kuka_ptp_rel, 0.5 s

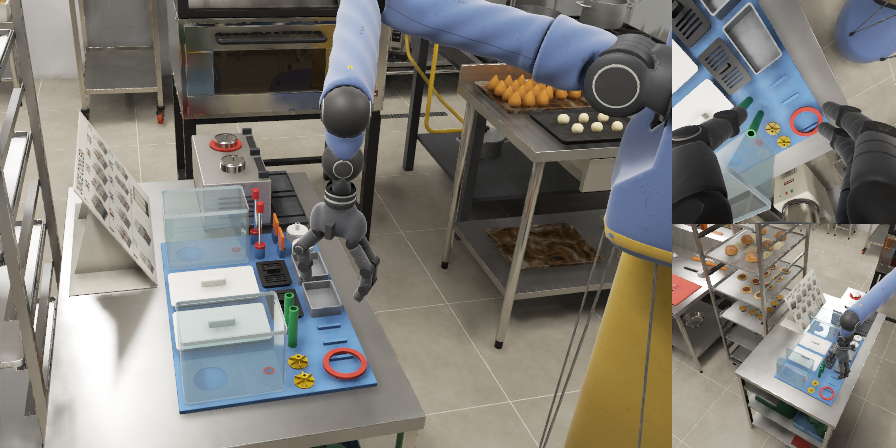R joints -3 98 -9 122 -75 0 23, 486 -619 157, 0 0 -100, -14 99 0, 97, tips 0 -61 177, 15 59 178, -15 59 178. Torso joints 835. Base. Camera 1535 -42 1000, -75 -42 -51, -51 86 6

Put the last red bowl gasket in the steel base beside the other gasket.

PTP_REL {A1 -14.86, A2 0.88, A3 13.55, A4 -0.35, A5 1.50, A6 -0.04, A7 0.39}
GRIP(97.1)
SET_torso({t1 1.0})
